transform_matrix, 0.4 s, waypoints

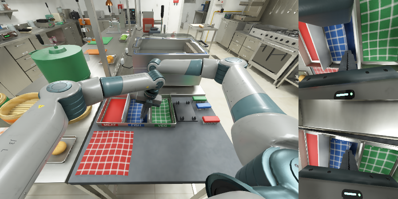R 671 -248 27, 12 23 -97, -42 -87 -26, 2. L 553 -191 26, 11 23 -97, -42 -87 -26, 2. Base. Camera 133 -39 549, 68 -32 -66, -42 -91 0
right matrix: 0.899 -0.422 0.115 0.671 -0.437 -0.868 0.235 -0.248 0.001 -0.261 -0.965 0.027; gripper: 0.002
left matrix: 0.899 -0.423 0.114 0.553 -0.438 -0.869 0.231 -0.191 0.001 -0.258 -0.966 0.026; gripper: 0.002
base: 0.000 0.000 0.000

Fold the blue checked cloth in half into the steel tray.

right matrix: 0.899 -0.422 0.116 0.671 -0.437 -0.868 0.235 -0.248 0.001 -0.262 -0.965 0.027; gripper: 0.017
left matrix: 0.899 -0.423 0.114 0.553 -0.438 -0.868 0.232 -0.191 0.001 -0.258 -0.966 0.025; gripper: 0.017
